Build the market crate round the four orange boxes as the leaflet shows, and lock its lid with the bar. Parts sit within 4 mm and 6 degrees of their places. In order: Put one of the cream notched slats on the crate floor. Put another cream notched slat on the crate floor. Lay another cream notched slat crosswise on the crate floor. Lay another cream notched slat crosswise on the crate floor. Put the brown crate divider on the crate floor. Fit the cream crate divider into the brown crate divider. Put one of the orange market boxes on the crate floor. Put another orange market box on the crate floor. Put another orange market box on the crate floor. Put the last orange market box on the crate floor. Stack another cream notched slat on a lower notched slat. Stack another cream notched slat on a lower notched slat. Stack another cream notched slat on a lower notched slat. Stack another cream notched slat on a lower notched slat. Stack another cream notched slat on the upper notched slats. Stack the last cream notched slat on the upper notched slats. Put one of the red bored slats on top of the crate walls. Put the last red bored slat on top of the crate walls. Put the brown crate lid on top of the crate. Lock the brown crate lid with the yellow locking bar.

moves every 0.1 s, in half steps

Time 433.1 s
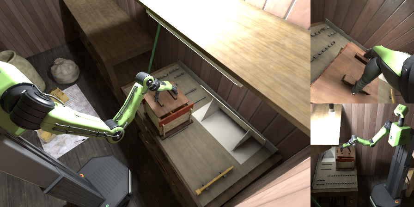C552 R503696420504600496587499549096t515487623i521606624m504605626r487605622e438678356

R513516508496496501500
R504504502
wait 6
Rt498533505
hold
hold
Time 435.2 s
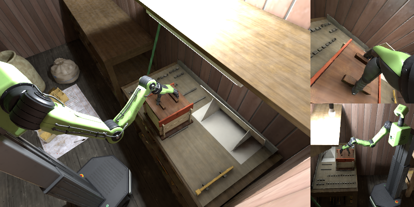C552 R504703420503600494586500550096t515487623i521606624m504605626r487605622e438679356

R500498500500500500500
hold
hold
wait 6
R498502501
R498508501
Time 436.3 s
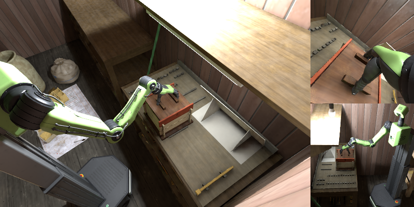C552 R504704420503600494586500550096t515487623i521606624m504605626r487605622e438679356

R498512501
R498512501501500502500
R498510501
R499512498
R499512498t498532505i501484504m500489501
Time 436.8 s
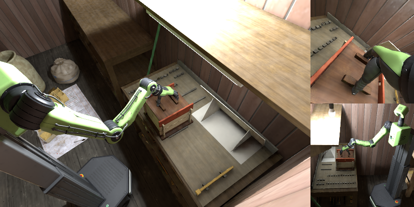C552 R504707420503600494586501550096t514487623i521606624m504605626r487605622e437679356

R499512498
R500506500
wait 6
Rt499516504i500492503m500495501r500496501
Rt501500500i500499500m500499500r500499500
R498496501t500499499i500501499m500502499r500502500
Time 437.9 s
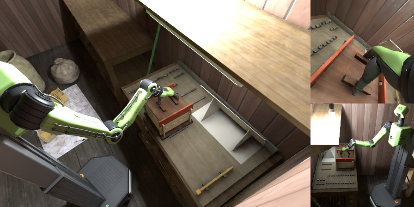C552 R504709420503600494586501550096t514485622i522607624m504605626r487605622e437679355

R498494501t500497498i500503498m500503498r500503499
R500486500t499497498i500505498m500505498r500505498
R499476498498500501500t500493496i500507496m500508496r500509495
R499464498t499495497m500507496
R500456500499500498500
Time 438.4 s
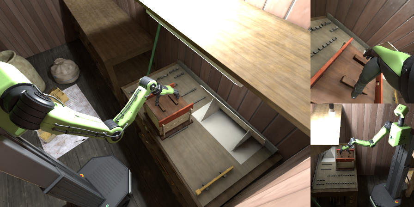C552 R504704420502600494587501550096t514479618i522613620m504613622r487614618e438679356

R500456500499500498500t501499499i499502499
R500462500
R500478500t499501500
Rt500501500
R500500500
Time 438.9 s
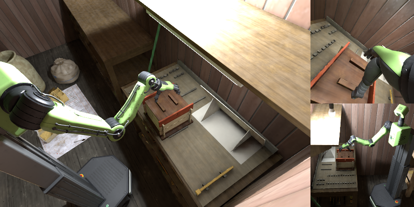C552 R504696420503600493587501550096t514480618i521615619m504615620r487615617e440677358

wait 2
Rt501500501i501499501r500499500
Rt501503503i502496503m501498502r500477503
Rt500506504i502492504m502495503r501440490
Rt500508504i502492504m502492504r502432465
Rr502452449
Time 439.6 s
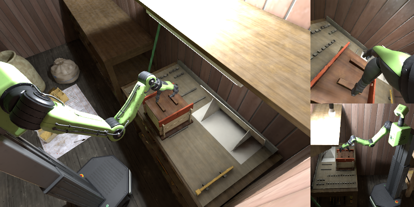C552 R504696420503600493587501550096t515485622i523607623m506609624r489549596e440677358

Rr502482460
Rm500499501
Rr501499494
Rr500500498
hold
R503498490502504499500t500512501i500488501m500492500
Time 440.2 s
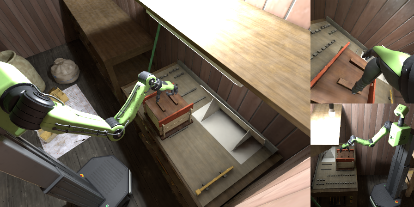C552 R504696420503600493587501550096t515488623i524606624m506607625r490540566e440677358

R510498470503512498500t500517501i500484501m500488500
R520498446502520496500t500515501i500486501m500488500
R527498428504528495500t500513500i500487500m500488500
R530498416505532494500t500514500i500487500m500488500
R531500410507536493500t500513500i500488500m500488500
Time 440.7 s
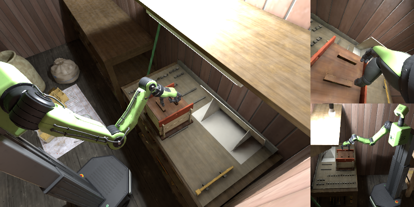C552 R509696406506600495595496532061t515510624i524583625m506589625r490540566e442677346

R532502408506536491500t500512500i500488500m500488500
R532506408506536491500t500509500i500493500m500488500
R529512407507536490500t500507500i500495500m500488500
R529516407509536491500t500502500i500496500m500495500
R529522407510536490500t500499500i500499500
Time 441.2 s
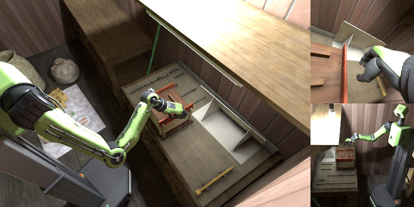C552 R517698383513599499599487500033t515523624i524571625m506571625r490540566e445674324

R529528407510534490500t500505499i500496499m500498499r500500499
R526532407512534489500t500501500i500499500m500498500r501500500
R526534407513534491500t500504499i500497499m500498499r500500499
R525536405515534489500t500499500i500501500m500499500r500500501
R525538405515532489500
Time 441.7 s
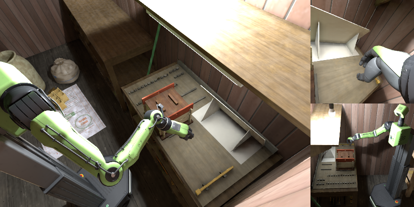C552 R525707359523597505593480468028t515526624i524568625m506570624r490540566e445667305

R523540406517532490500m500500501
R522542405519532489500
R522542405520530490500
R522542405520530490500
R519542404520530490500
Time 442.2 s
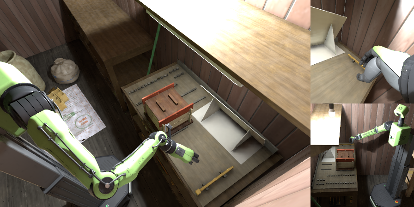C552 R532718335534593513578480441030t515525624i524569625m506570625r490540566e444659293

R518542405523530491500
R518544405523528491500
R516548407524528492500
R514550411523526494500
R510554421524524495500
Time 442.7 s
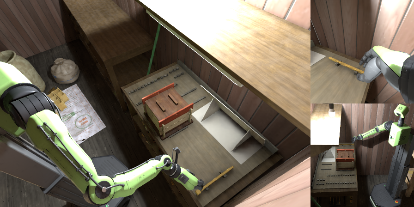C552 R536730312544587523560490421030t515525624i524569625m506570625r490540567e443657289

R507552438520520498500
R505544459514514499500
R505530476507508500500
R502514489
hold
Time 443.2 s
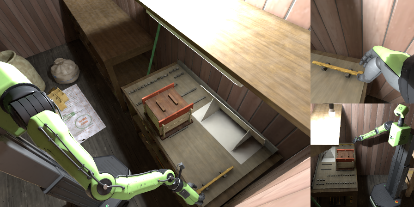C552 R538740302548583528551499414030t515525624i524569625m506570625r490540567e442662293

hold
hold
hold
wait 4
R500502503500500500500
R500508503
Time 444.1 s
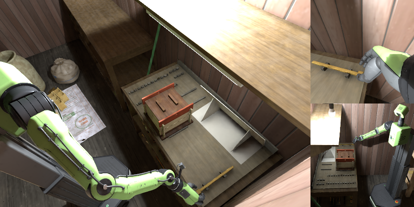C552 R538739302548583527551499414030t515525624i524569625m506570625r490540567e442662293

R498516501501500502500
R498524501502500503500
R500528500501500504500
R500528500
R500524500501500502500
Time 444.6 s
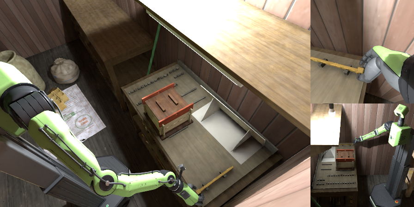C552 R538746302546584528551501414030t515525624i524569625m506570625r490540567e442665298

R500516500501500502500
R500508500
hold
hold
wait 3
Rt500503501i500498501m500495500
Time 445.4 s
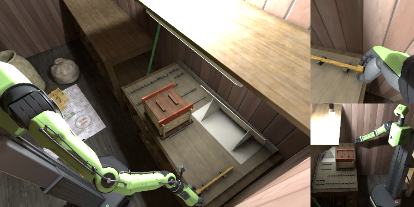C552 R538748302545585529551502414030t515525624i524569625m506570625r490540567e443666300

Ri500497501
Rt500504500i500496500m500495500
Rt500506500i500494500m500495500
Ri500494500m500495500
Rt500499500i500495500m500499500
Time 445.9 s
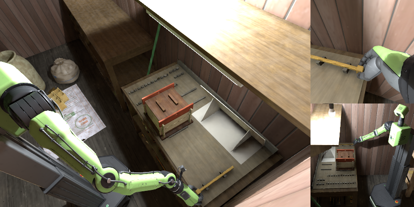C552 R538748302545585529551502414020t515529625i524564626m506563626r490540567e443666300

Rt500506498m500497498r500500499
Rt501518494i499493497m500492496r500500497
Rt503528490i498489496m500488495
Rt503530488i498487494m499487494r500500497
Rt503528489i498486495m499486494r500500497
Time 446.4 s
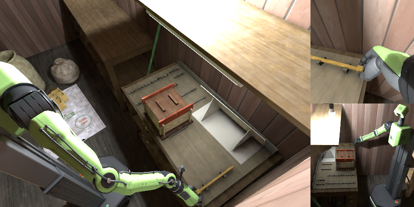C552 R538748302545585529551502414016t515531624i524562625m506562625r490540563e443666300

Rr500500497
Rr500500497
Ri497486495r500500497
hold
Rr500501497
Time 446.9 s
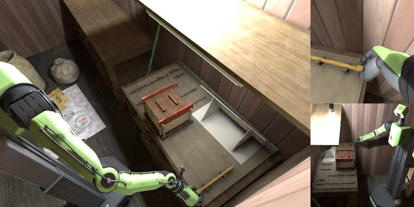C552 R538748302545585529551502414016t516531624i524563625m506562625r490541559e443666300

hold
Rr500497500
Rr500497501
hold
Rr500499501
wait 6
R498486501499500498500
R498470501498500497500
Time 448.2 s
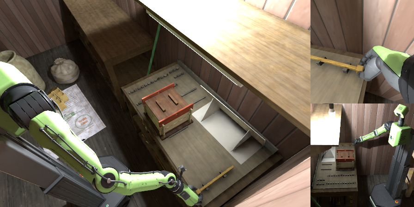C552 R538747302545585529551502414016t516531624i524563625m506562625r490538559e442666300

R499454498498500494500
R498444501497498492500
R497442507497484492500
R498448514498470494500
R499458518499462496500
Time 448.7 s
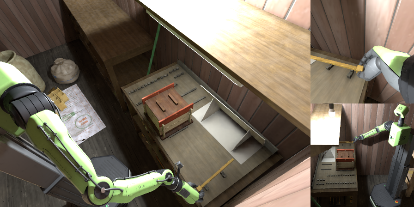C552 R538734303547583531560497420016t516531624i524563625m506562625r490538559e442656287

R498466521502460499500
R496472522502460499500
R498474524501460502500
R498474524501460502500
R498474521503460500500
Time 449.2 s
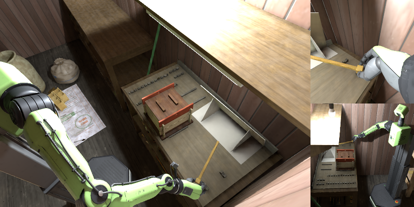C552 R536726310533582546584497446016t516531624i524563625m506562625r490538559e444644280

R498472521504460502500
R496472522504460502500
R495470524506460501500
R493470525506460501500
R490468524507462500500
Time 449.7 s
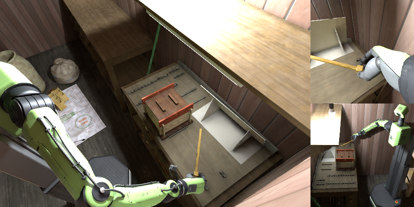C552 R535719316513581558598499478016t516532624i524563625m506562625r490538559e449636279

R488466524509462499500
R486462525512462499500
R483460525512462499500
R480458524513462498500
R476456525515462497500
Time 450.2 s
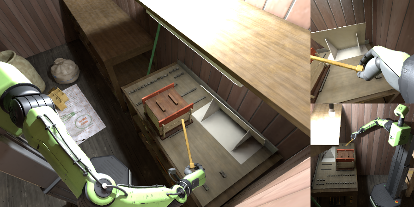C552 R530709322493575566599498512016t516532624i524563625m506562625r490538559e452632280

R474452526518464497500
R473452527518464497500
R472452526519468496500
R472456523519470496500
R475462516516476498500
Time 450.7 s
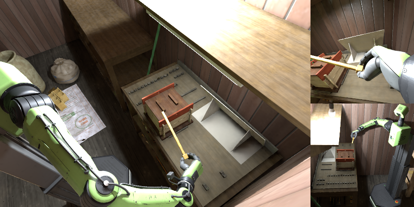C552 R523697329475565572591491541016t516532624i524563625m506562625r490538559e453631282

R481472514512482499500
R489484508507490500500
hold
hold
hold
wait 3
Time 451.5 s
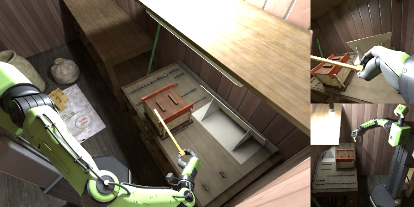C552 R520693331469561573587488547016t516532624i524563625m506562625r490538559e454631282

B503500499
B513500497
B528500493
B542500490
B553499487
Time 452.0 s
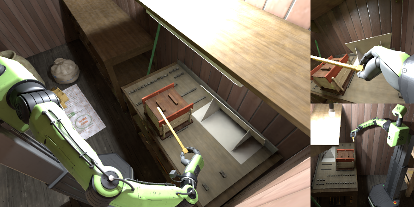C552 R525693335470561574588487546016t516532624i524563625m506562625r490538559e459631288

B560499485
R501500502 B563499485
B561499486
B556499486
B547499488
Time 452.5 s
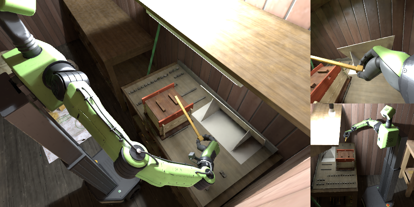C552 R545693350474561575590488541016t516532624i524563625m506562625r490538559e475631305

B535500492
B521500496
hold
hold
hold
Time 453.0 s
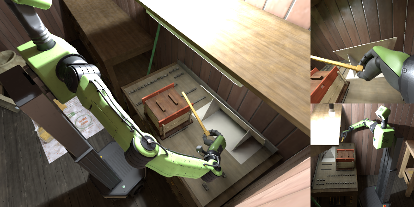C552 R551693354475561575591488540016t516532624i524563625m506562625r490538559e481631311

hold
hold
hold
hold
hold
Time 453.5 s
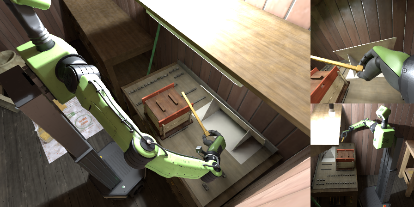C552 R551693354475561575591488540016t516532624i524563625m506562625r490538559e481631311

hold
R500492500e500494500
R501484502e500484500
R501480502e500478500
R498486501e500486500
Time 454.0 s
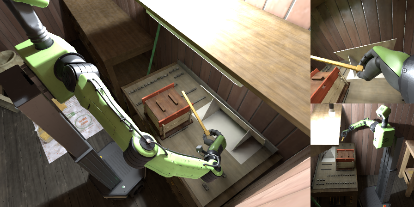C552 R552691354475561575591488540016t516532624i524563625m506562625r490538559e481628311

hold
hold
hold
hold
R499508491490500497500
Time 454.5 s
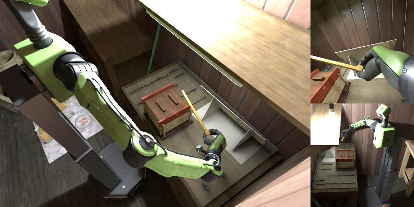C552 R551690354475561575591488540016t516532624i524563625m506562625r490538559e481628311

R499516481481498494500
R498526470473498493500
R499534461467498492500
R494544455466498490500
R491548454469500491500
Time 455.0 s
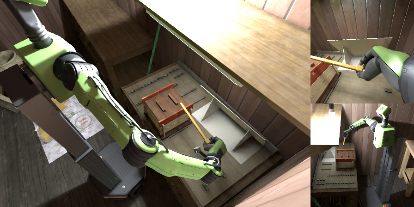C552 R551698345479578558590492544016t516532624i524563625m506562625r490538559e482623310

R485546466474500492500
R483540480480498492500
R488524494488498497500
R494510499
hold
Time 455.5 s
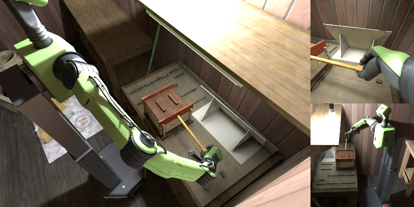C552 R548707340482587546589494546016t516532624i524563625m506562625r490538559e481622309

hold
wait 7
R500498500
R500498500498502501500
R499498498500502503500
hold
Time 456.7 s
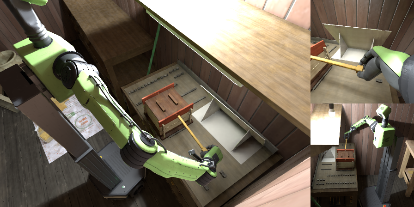C552 R548707339481587546589496545016t516532624i524563625m506562625r490538559e481622309

R499500498500500503500
hold
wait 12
R498500501
hold
hold
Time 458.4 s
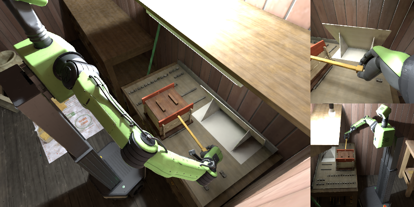C552 R548707339481587545589497545016t516532624i524563625m506562625r490538559e482622309

R498500501
R497502507
R495502511
R495502514500498500500
R497500512
R497502512
